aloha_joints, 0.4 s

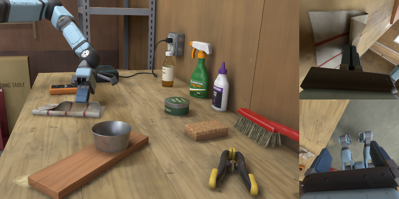R joints 93 14 -83 100 -86 97 -94, 510 26 225, 0 0 -100, 0 -100 0, 94. L joints 43 93 -70 116 127 -37 19, 437 457 36, 30 -64 -71, 30 -64 71, 2. Torso joints 290. Camera 1097 -246 337, -47 83 -30, 87 49 2
[0.750, 1.628, -1.227, 2.025, 2.224, -0.644, 0.328, 0.03, 1.623, 0.248, -1.454, 1.737, -1.499, 1.690, -1.645, 1.00, 0.290]

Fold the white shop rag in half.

[0.736, 1.673, -1.261, 1.989, 2.336, -0.659, 0.178, 0.00, 1.622, 0.248, -1.454, 1.737, -1.499, 1.690, -1.645, 1.00, 0.290]
